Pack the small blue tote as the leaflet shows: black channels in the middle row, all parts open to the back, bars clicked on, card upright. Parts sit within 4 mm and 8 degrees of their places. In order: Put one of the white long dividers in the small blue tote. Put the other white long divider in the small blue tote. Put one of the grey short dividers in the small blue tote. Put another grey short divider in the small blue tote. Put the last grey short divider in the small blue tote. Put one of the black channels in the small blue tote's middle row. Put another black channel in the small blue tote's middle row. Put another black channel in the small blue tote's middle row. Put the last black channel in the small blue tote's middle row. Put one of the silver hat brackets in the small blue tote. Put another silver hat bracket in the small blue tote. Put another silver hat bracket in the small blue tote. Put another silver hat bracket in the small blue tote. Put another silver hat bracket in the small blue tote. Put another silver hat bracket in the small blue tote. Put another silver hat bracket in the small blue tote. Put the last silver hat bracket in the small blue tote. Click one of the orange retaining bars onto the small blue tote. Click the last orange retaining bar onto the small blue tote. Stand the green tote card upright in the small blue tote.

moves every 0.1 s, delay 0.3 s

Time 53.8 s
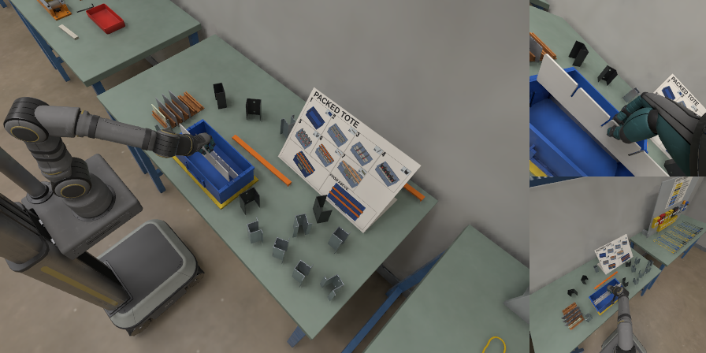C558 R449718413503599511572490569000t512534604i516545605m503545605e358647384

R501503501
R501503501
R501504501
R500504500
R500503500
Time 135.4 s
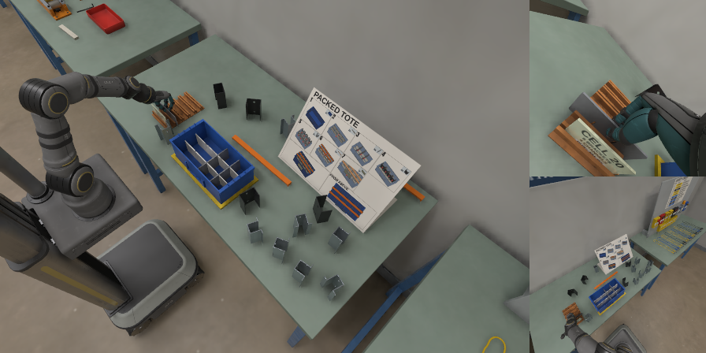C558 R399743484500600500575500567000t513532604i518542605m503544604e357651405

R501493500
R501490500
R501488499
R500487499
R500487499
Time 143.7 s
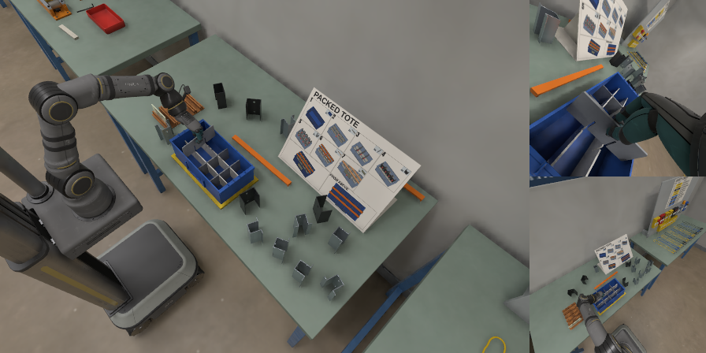C558 R440726432505600494570493429000t513533604i518543606m504544604e364651401

hold
hold
hold
hold
R501500500
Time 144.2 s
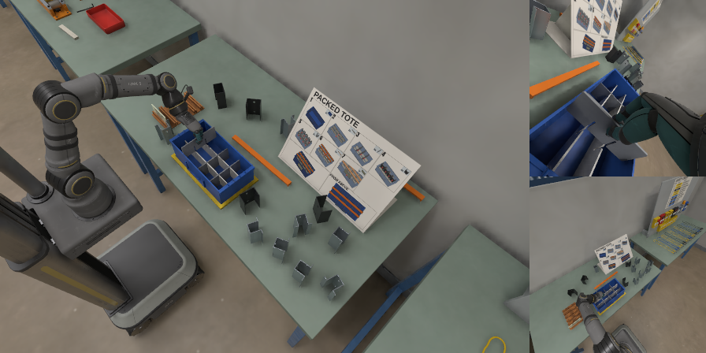C558 R440727432505600494565492425000t513533604i518543606m504544604e365652403

R501501500
R501502501
R501503501
R500503501
R500504500
R500505500
R500506500
R500506500
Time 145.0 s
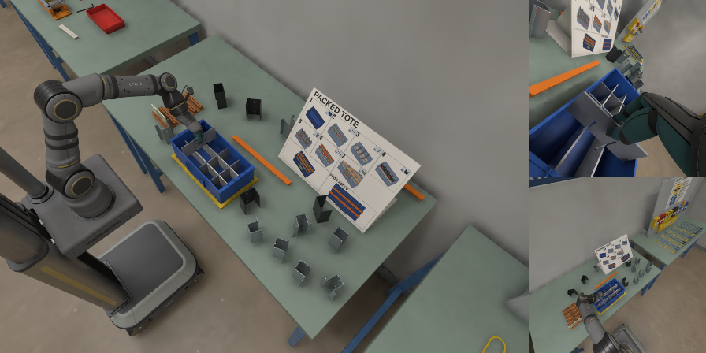C558 R440727432505600494565492425000t513533604i518543606m504544604e366652404

R500506500500500501500
R500505500
R500505500
R500506500
R500506500
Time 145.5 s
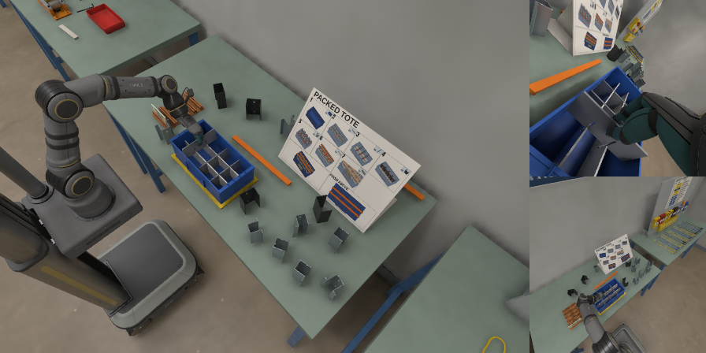C558 R440730432505600494565493425000t513533604i518543606m504544604e366652404

R500506499i498489495m500493496
R500504499
R500504500
R500503500t502516494m501494497
hold
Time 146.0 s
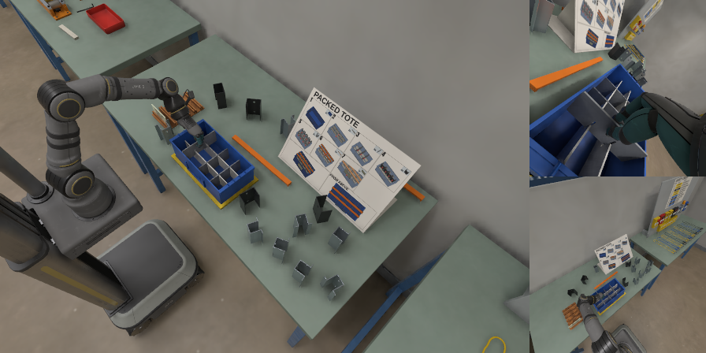C558 R440733432504600494565493425000t513533604i518543606m503544604e367653405

R501501499
R501501499
hold
hold
hold
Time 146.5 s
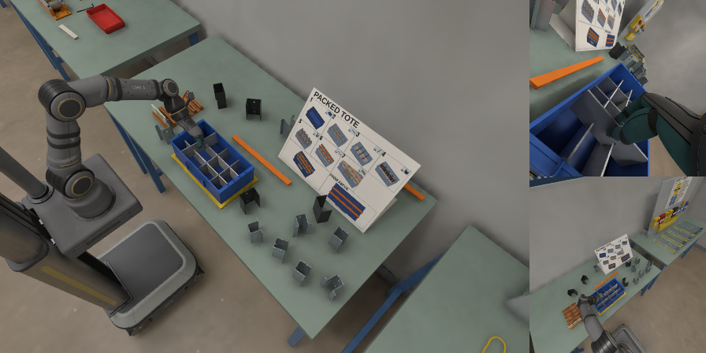C558 R440734432504600494565493425000t513533604i515543606m503543604e367653406

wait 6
R500500499499499500500
Rt501516494
R500500499499498499500
R501500499499498499500
R501500498499497499500
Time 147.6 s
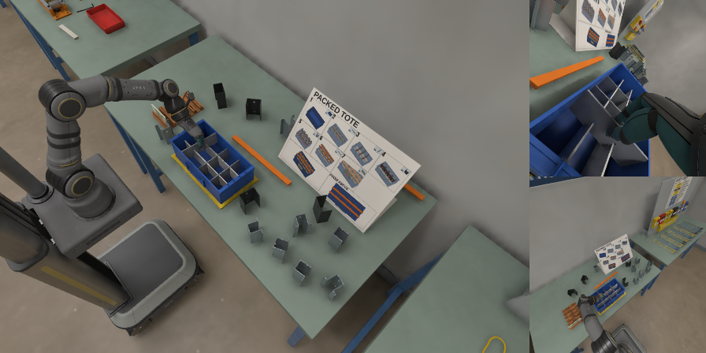C558 R440734432504600494566493425000t513533604i515543605m504543604e367653406

R501501498499497499500
hold
R501500499499498499500
R500499499499497499500
R500499499499497499500
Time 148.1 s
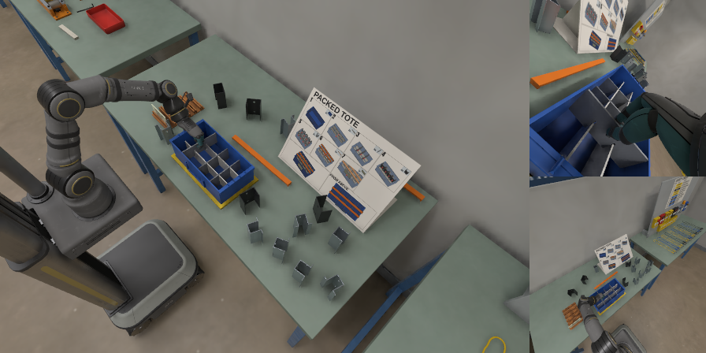C558 R440735432506600493569491428000t513533605i515543605m504543604e367653405

R500500500499497499500
R500501500499498499500t500516493i502488495m500495497
R501500501499498499500
hold
Ri498493497
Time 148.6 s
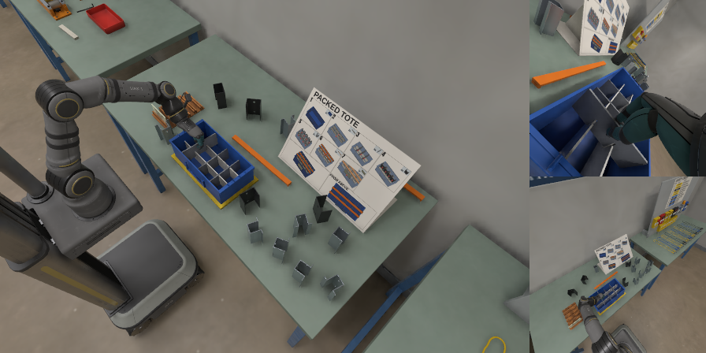C558 R440735432507599491571489431000t513533604i515544606m504543604e366652405

hold
hold
hold
Rt502517494i498491497
hold
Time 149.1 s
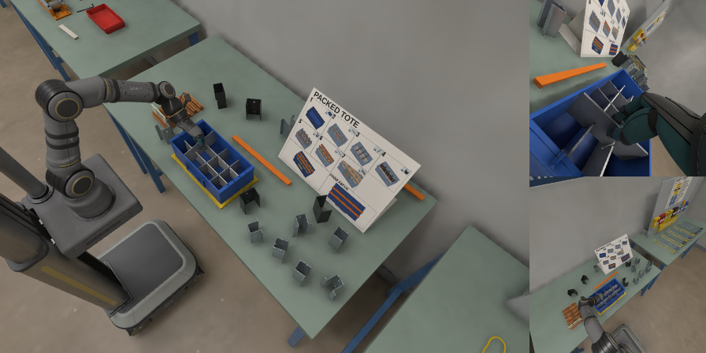C558 R440735432508599491572487432000t512533604i519543606m503544604e366652405

hold
R500500500501501500500
R500500500501502500500
R500500500501503500500
R500500500
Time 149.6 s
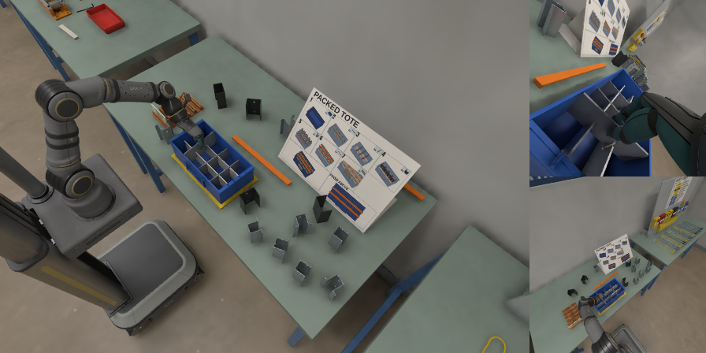C558 R440735432508599491572488432000t512533605i519543606m503544604e366652405

R500500500501502501500
R500499500501502501500
R500500500501503501500
hold
R501500499501502501500
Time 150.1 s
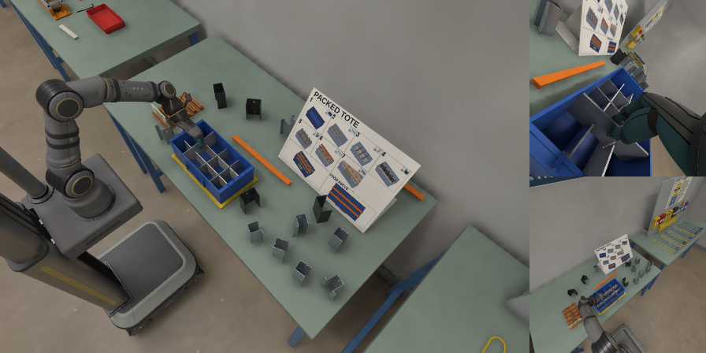C558 R440735432508599492569489429000t512533605i519543606m503544604e366653405

R501500499501502501500
R501499499
R500500500500502500500
hold
R500500500500501500500
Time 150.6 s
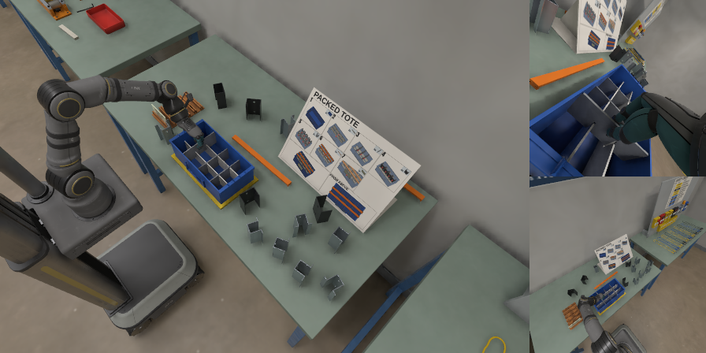C558 R440735432506600493567491426000t512533605i519543606m503544604e367653405

hold
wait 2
Rt503517493i498490496
hold
R500499500501501500500
hold
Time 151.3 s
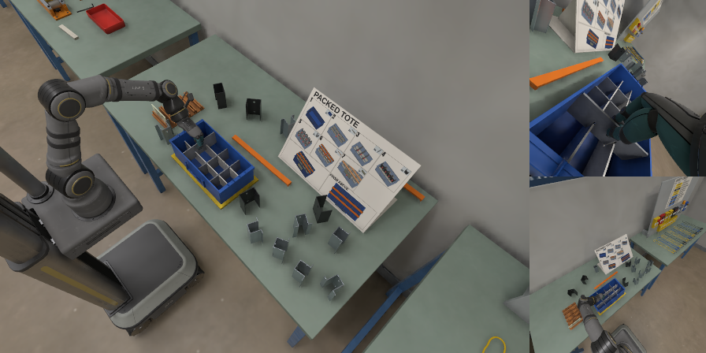C558 R440735432506600493566491425000t512533605i518543606m503544604e367653406

R500499500501502500500
hold
R501500500
R501501500500501500500
R501502500
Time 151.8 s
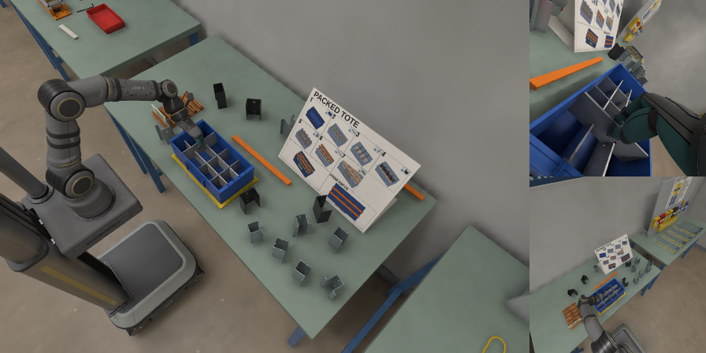C558 R440735432506600494565491424000t512533605i517544606m503544604e367653406

R500502500
R500502500
R500502500
R501502500
R501503500
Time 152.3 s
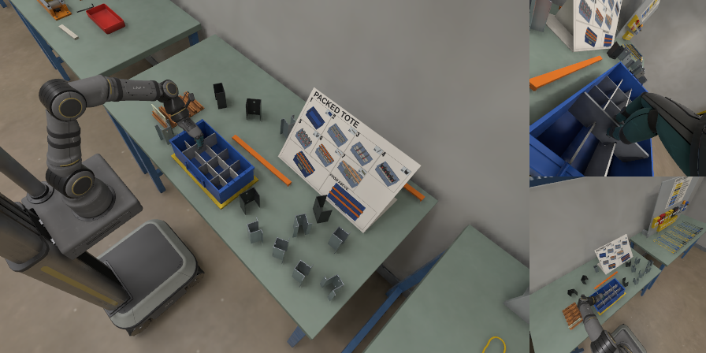C558 R440735432506600494564491424000t512533605i517544606m503544604e367653406

hold
R501503499
hold
R500503499
hold
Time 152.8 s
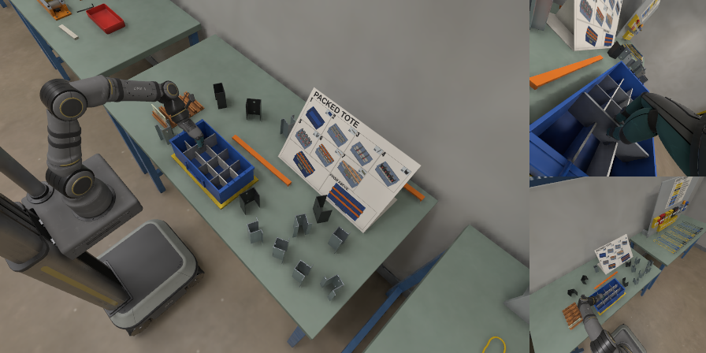C558 R440736432506600494564491424000t512533605i517544606m503544604e367654407

R500502499
hold
R501502500
hold
hold
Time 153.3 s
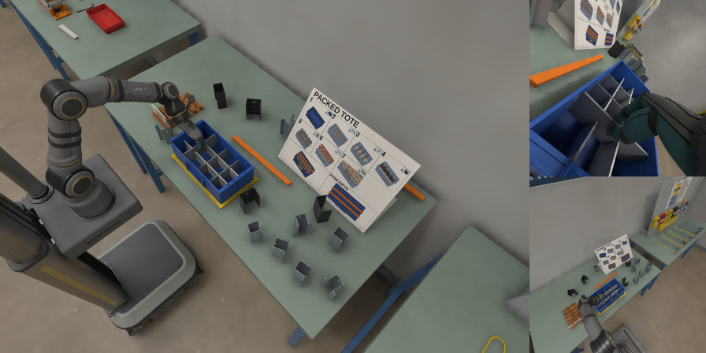C558 R440737432506600494564491424000t512533605i517544606m503544604e368654407

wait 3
R501501500
R501502500
R501504500
R500504500
R500505500
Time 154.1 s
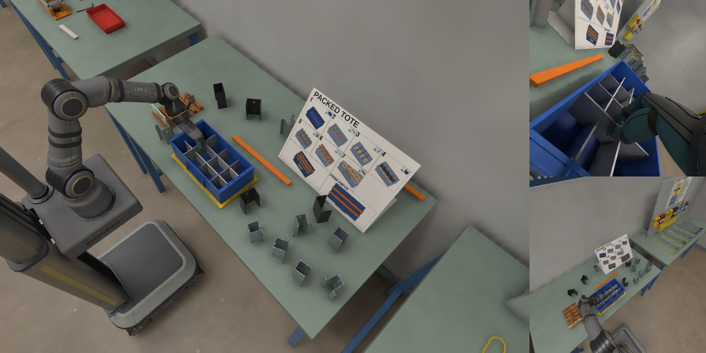C558 R440738432506600494564491424000t512533605i517544606m503544604e368654407

R500504500
R501505500
R500505500
R500506500
R500506500
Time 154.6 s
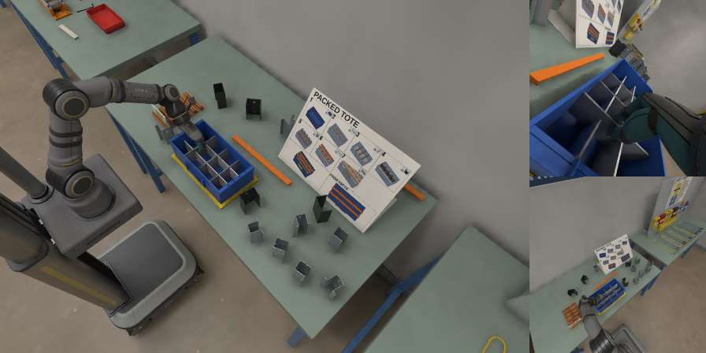C558 R440740432506600494564491424000t512533605i517544606m503544604e368654408

R500506500
R500505500
R500504500
hold
hold
